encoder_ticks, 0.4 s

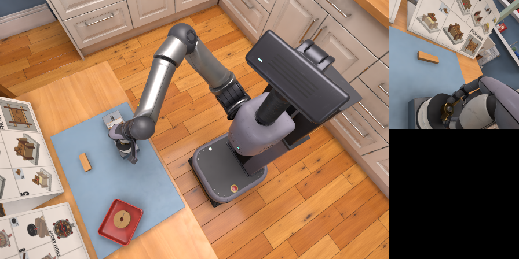R joints 152 34 39 107 -83 -79 100, 501 -181 900, 0 0 -100, 67 -74 0, 8, tips 5 25 103, 15 54 105, 6 38 53, -8 36 47. Torso joints 556. Base. Camera 442 142 1640, -23 -31 -92, -87 49 6
3781,2436,2494,3265,1108,1154,3189,8,5,25,103,15,54,105,6,38,53,-8,36,47,556,0,0,2048

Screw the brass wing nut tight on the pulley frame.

3780,2435,2493,3262,1110,1152,3186,48,14,-5,103,12,85,104,6,36,59,-8,35,51,556,0,0,2048
